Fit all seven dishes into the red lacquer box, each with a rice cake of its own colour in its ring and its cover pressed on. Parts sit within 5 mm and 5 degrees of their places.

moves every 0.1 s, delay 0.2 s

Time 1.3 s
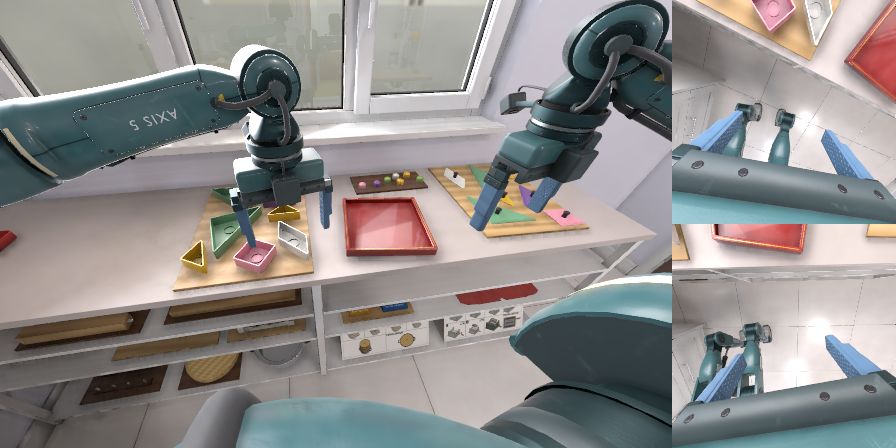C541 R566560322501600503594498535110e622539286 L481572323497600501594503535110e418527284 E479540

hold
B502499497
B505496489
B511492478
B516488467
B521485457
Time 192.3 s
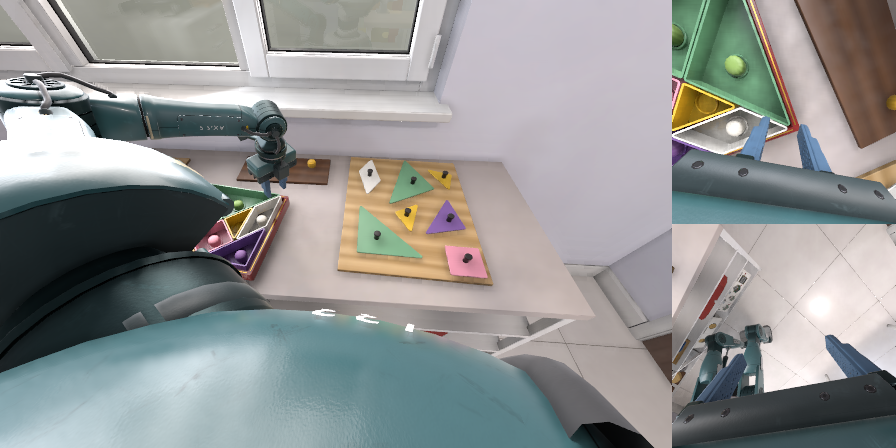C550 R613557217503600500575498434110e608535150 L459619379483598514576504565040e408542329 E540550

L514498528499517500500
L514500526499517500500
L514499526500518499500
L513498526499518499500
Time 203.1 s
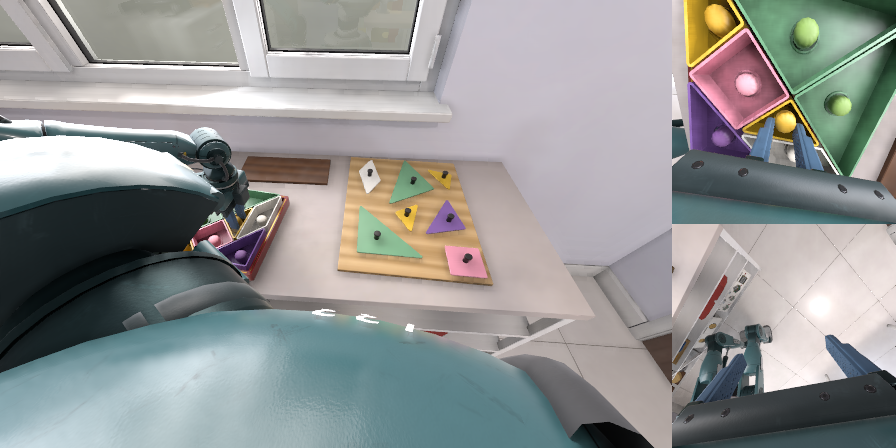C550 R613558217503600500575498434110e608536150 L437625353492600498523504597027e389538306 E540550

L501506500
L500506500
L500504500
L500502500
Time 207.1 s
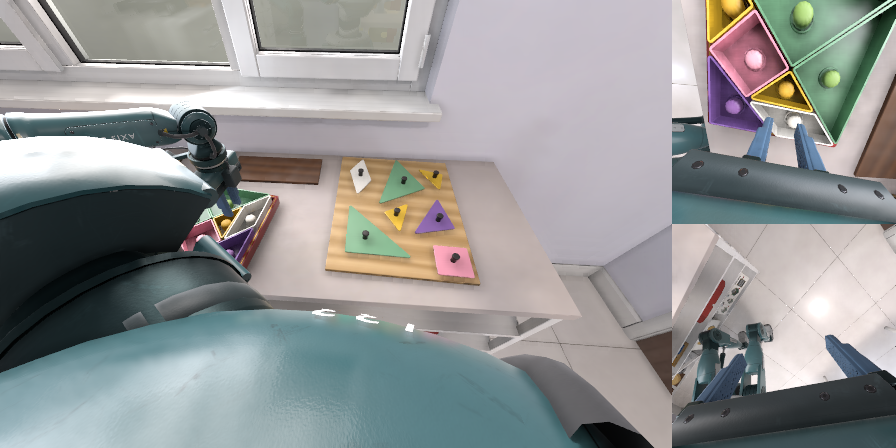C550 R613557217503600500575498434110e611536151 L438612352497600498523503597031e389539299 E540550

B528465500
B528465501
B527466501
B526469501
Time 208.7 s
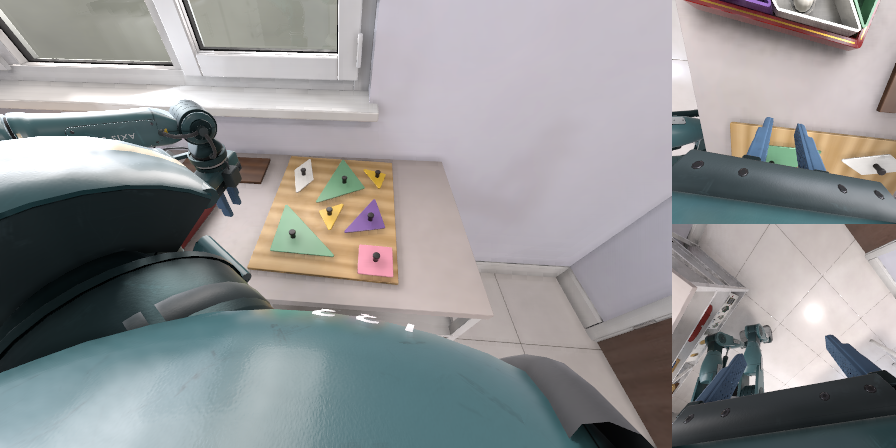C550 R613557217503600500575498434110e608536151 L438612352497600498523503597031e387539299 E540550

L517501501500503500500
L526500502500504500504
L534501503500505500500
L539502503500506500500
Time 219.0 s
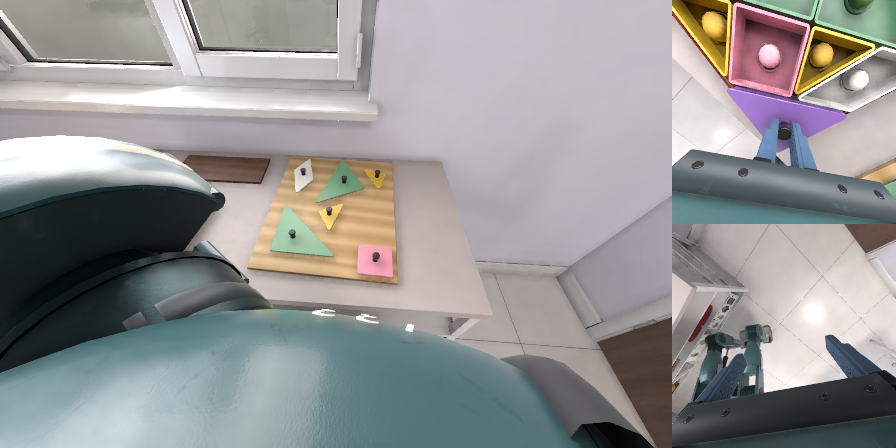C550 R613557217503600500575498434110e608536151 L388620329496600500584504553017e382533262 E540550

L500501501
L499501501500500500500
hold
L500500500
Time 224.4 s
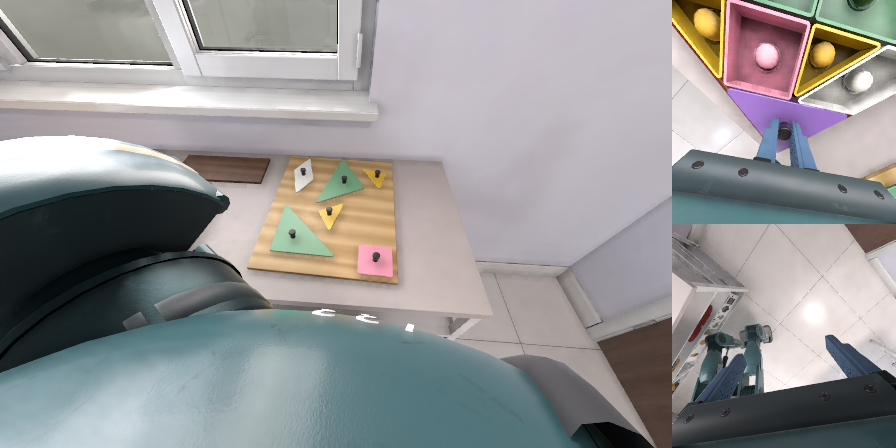C550 R613557217503600500575498434110e609536151 L388622330496600500585503553017e382530264 E540550

hold
L500499500
hold
hold
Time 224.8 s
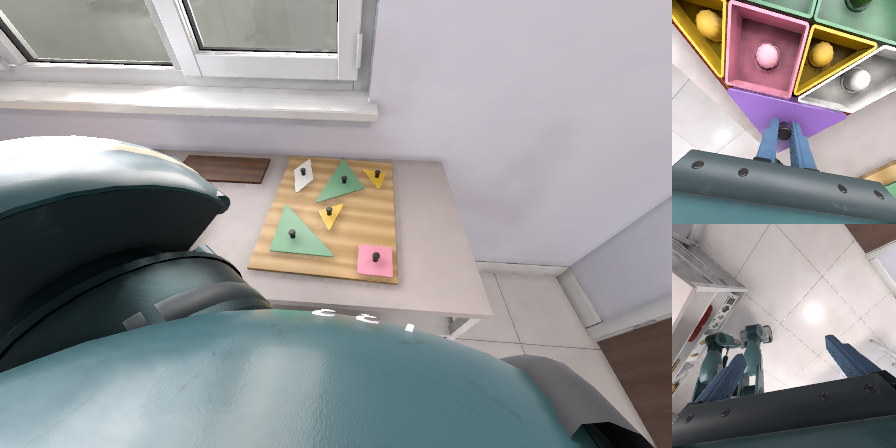C550 R613557217503600500575498434110e609536151 L388621330496600500585503553017e382530264 E540550

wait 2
L500501500
hold
L500502500
L500502500
L501502500
L501502500
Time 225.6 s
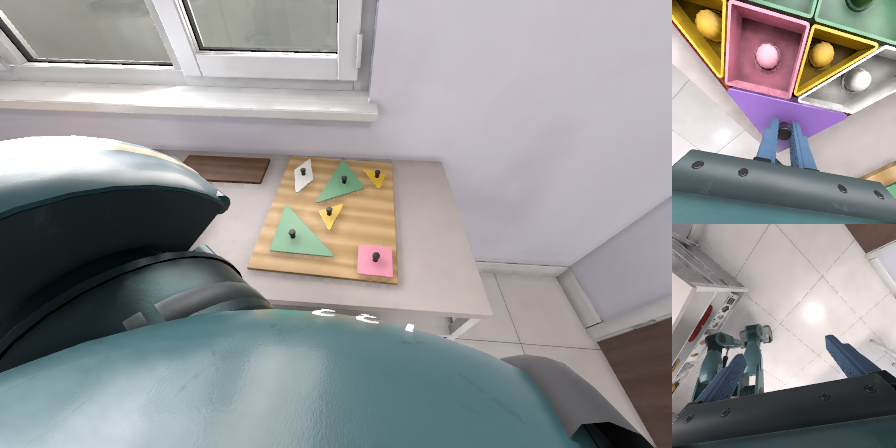C550 R613557217503600500575498434110e608536151 L388622330496600500585503553017e382531264 E540550

hold
hold
hold
L500501500
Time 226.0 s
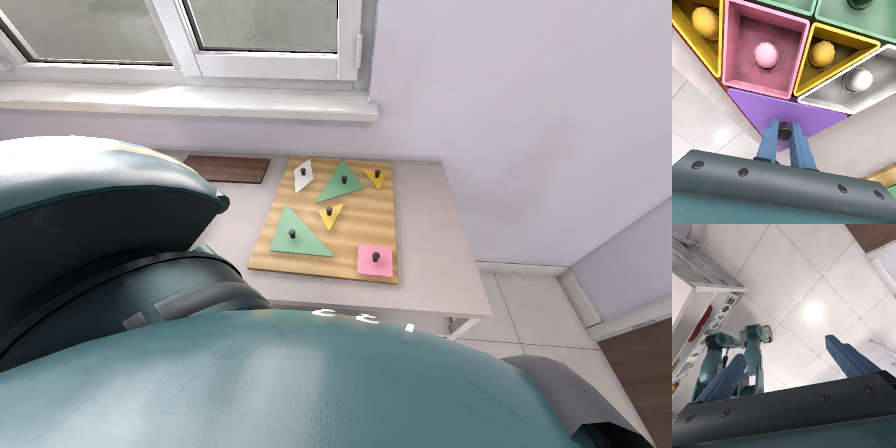C550 R613557217503600500575498434110e608536151 L389623330496600500585503553017e382531265 E540550

hold
hold
L500501500500500500516
L500500499
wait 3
L500498501
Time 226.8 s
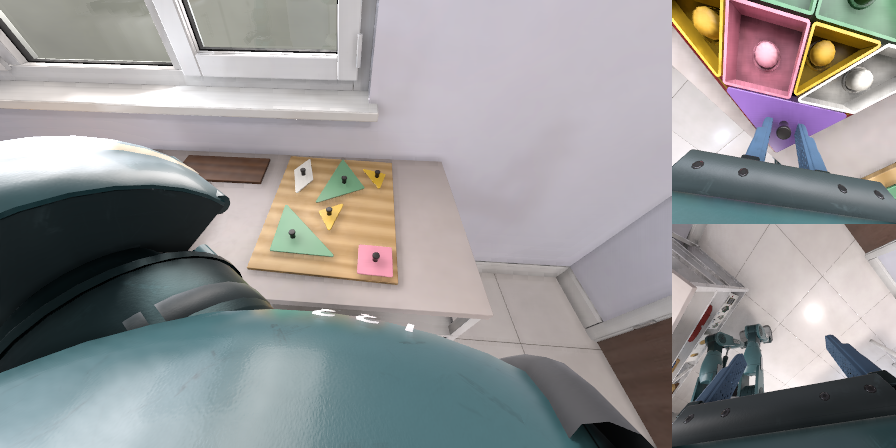C550 R613557217503600500575498434110e608536151 L389623330496600500585503553033e382531264 E540550

L499495501
L500491500
L501487500
L503485501e501497496
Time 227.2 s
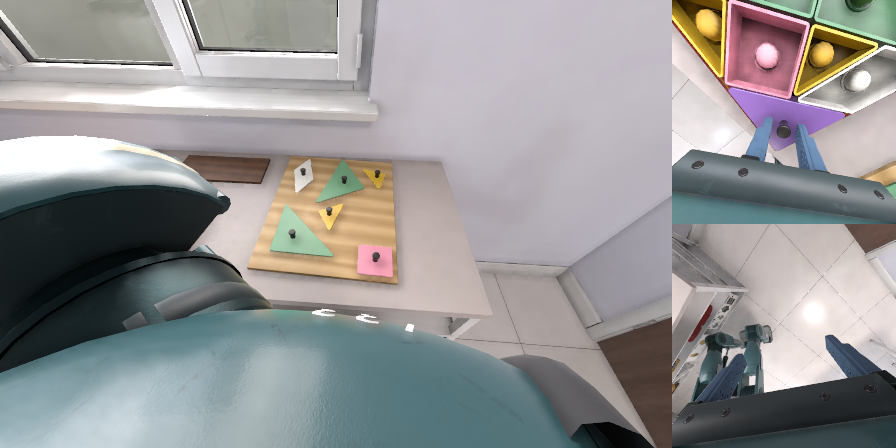C550 R613557217503600500575498434110e608536151 L389620330496600500585503553033e382530264 E540550

L506484503e501498498
Re500499500 L511486510e500498506
L517490517500499501500e499499516
Re499498499 L524495523501499501500e498501523
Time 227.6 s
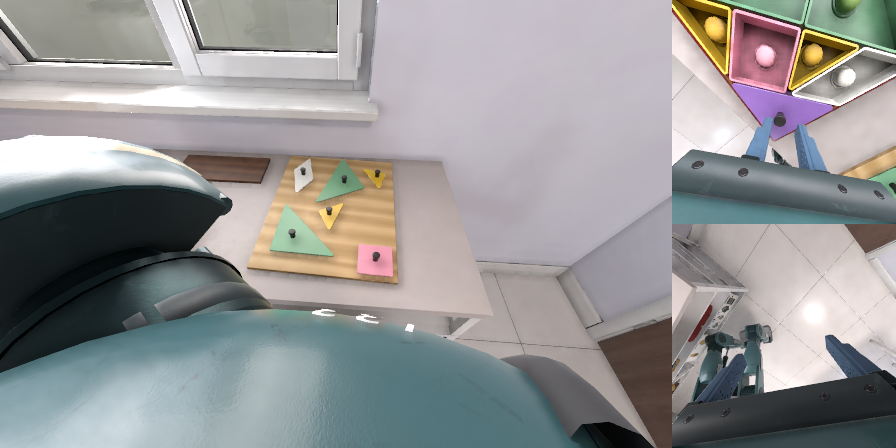C550 R613557217503600500575498434110e609536151 L391613332496600501585503553033e383528264 E540550

L529497528501499501500e499504530
Re499497499 L531499530501499501500e500505533
L532502530502499501500e501507534
L532502530502498500500e504506536
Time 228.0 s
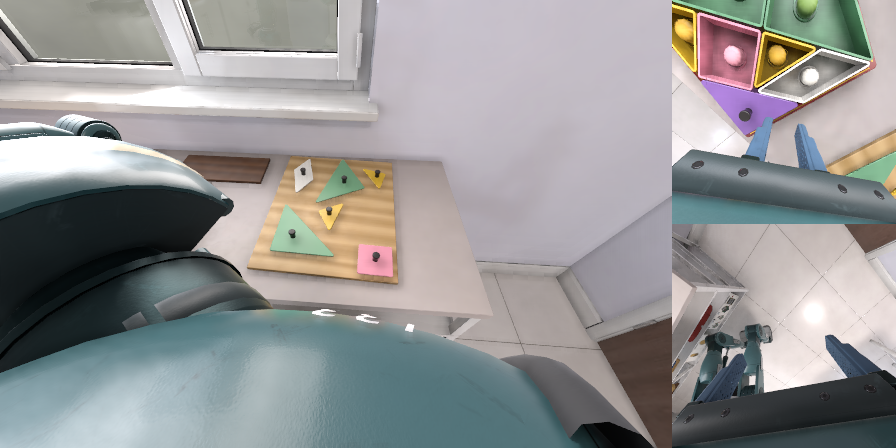C550 R613557217503600500575498434110e609536151 L402612342495600501584504554033e382528272 E540550

Re500501500 L534501531502498500500e506507539
L534500531501499501500e508509539
Re499498499 L534500530502499501500e510508538
L532501529502499501500e513508537
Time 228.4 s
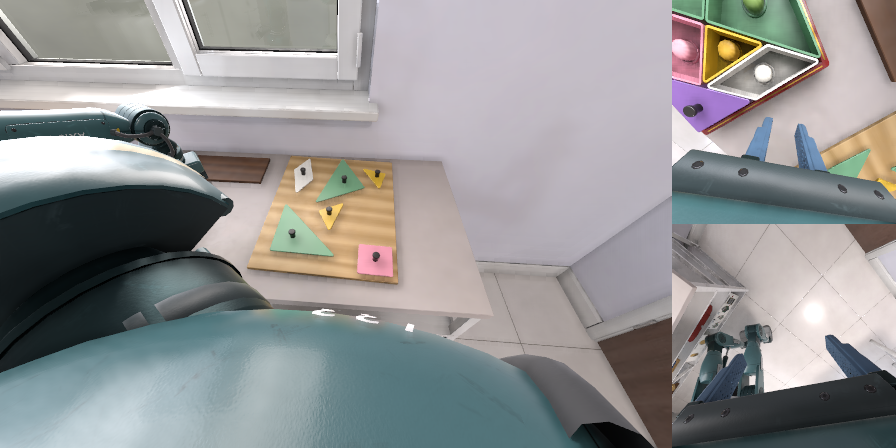C550 R613558217503600500575498434110e608535150 L418613357493600504582504556033e385533293 E540550

L532502528501499501500e515509536
L532502529501498501500
L533502529502498501500
L533501529502499501500
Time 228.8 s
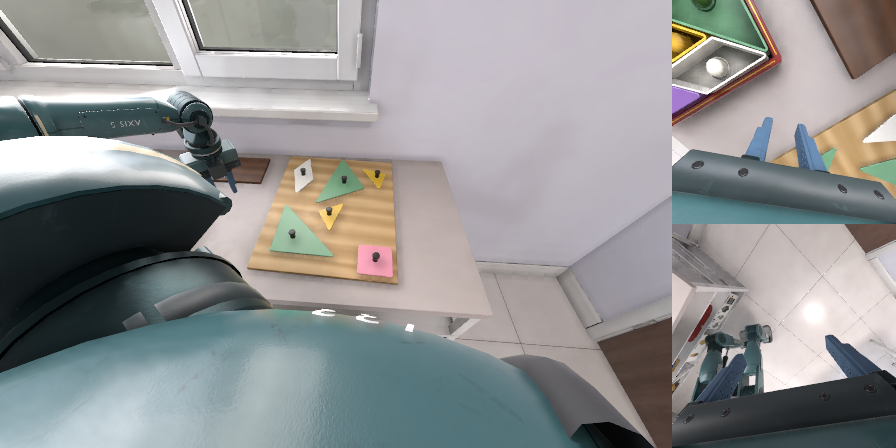C550 R613557217503600500575498434110e609536151 L432613370492600505581504559033e392536309 E540550

L533500529502499501500
L532500529
L532500530502499501500
L533501530502499501500
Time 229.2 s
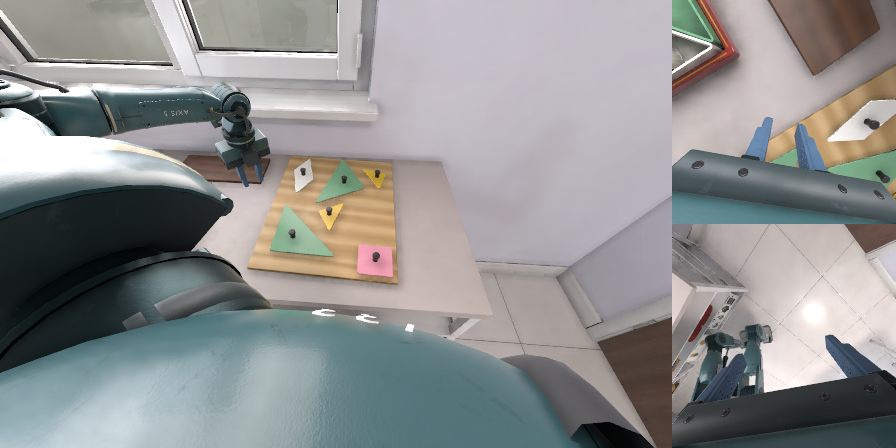C550 R613557217503600500575498434110e608536151 L447614383490599507580504560033e402540324 E540550

L533502530502499501500
L531503529502499501500
L529504528e534504522
L526506525501499500500
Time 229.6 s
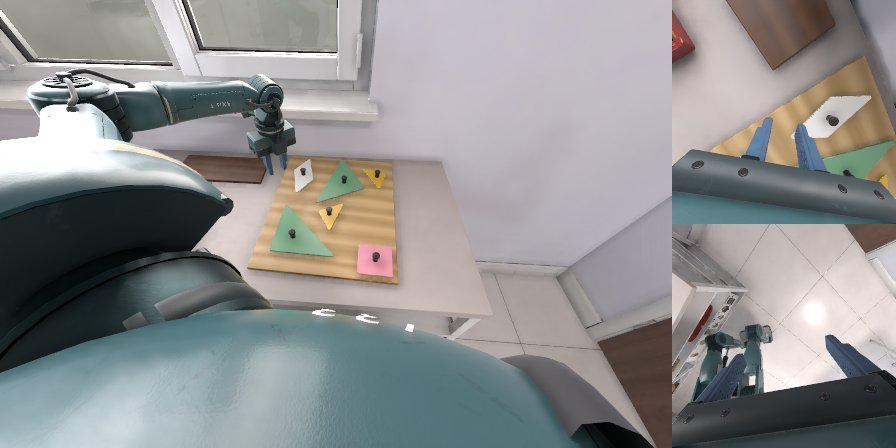C550 R613557217503600500575498434110e608536151 L461615396488599509579504562033e416544336 E540550

L523508521501499501500
L517512516501499501500
L512513512
L507513509
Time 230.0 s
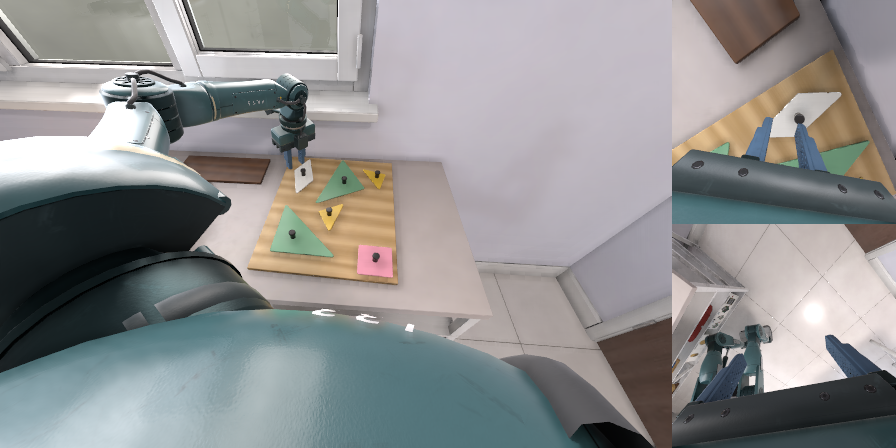C550 R613558217503600500575498434110e608535150 L471619405487599510578504563033e430547343 E540550

L504512506
L503508504
L502505502
hold
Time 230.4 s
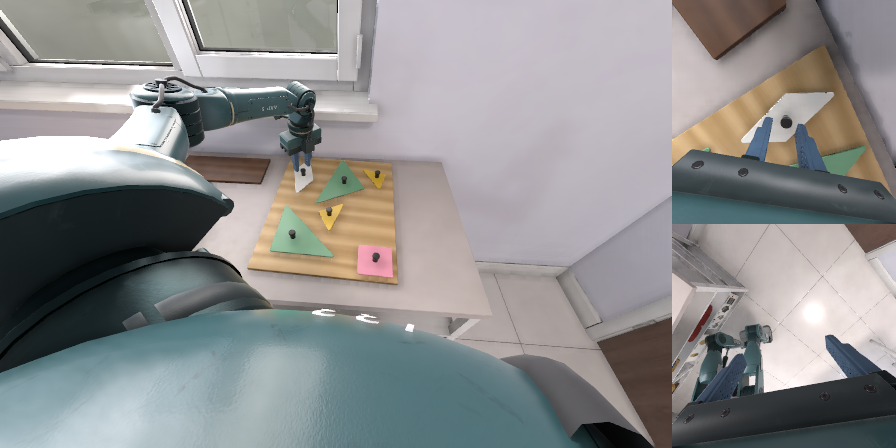C550 R613558217503600500575498434110e608535150 L473623408487599510578504563033e434549344 E540550

hold
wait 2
L500501500
L500503500
L500507501
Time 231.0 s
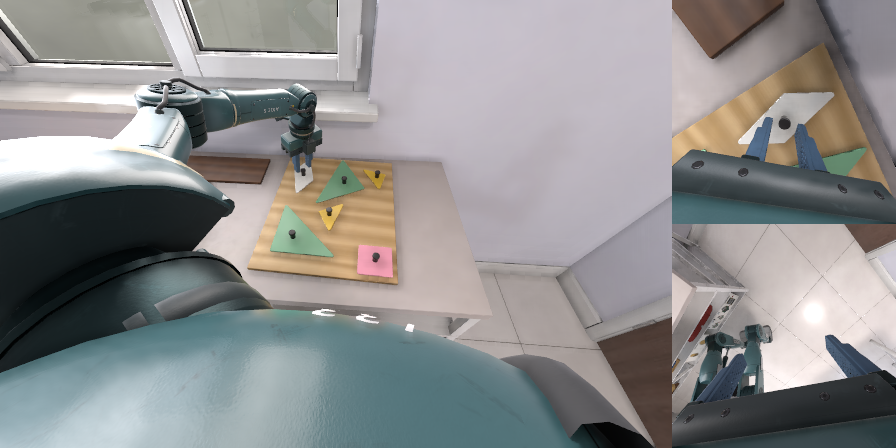C550 R613558217503600500575498434110e608535150 L474624408487599510578504563033e435550344 E540550

L500509501
L499510501
L499510500
L500508501
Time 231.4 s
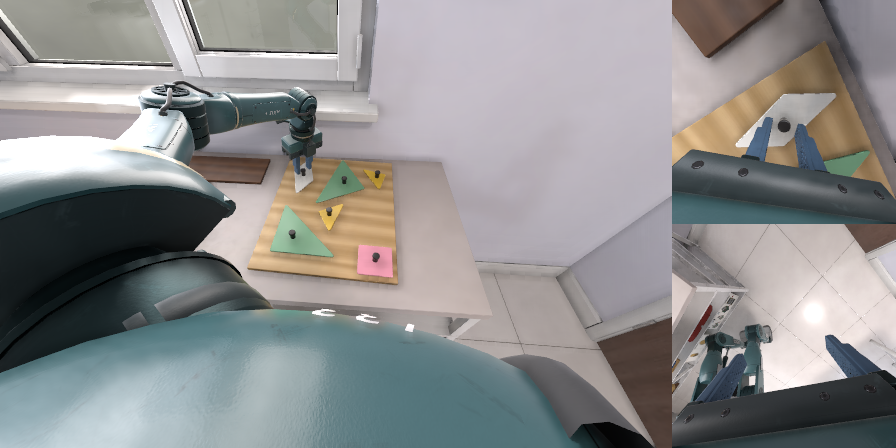C550 R613558217503600500575498434110e608535150 L473627409487599510578504563033e436551345 E540550

L500505501
hold
hold
hold
